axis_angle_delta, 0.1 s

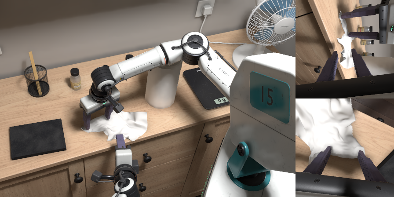R 578 -203 865, 13 -8 -99, 51 86 0, 76. L 452 -129 897, 45 -78 -44, 22 -38 90, 39. Camera 176 516 1962, 19 -62 -76, -92 -39 9

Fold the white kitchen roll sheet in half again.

right position: 0.0 0.0 -0.9; rotation: 0.66 -0.63 -0.41 0.1
left position: 0.0 0.0 0.0
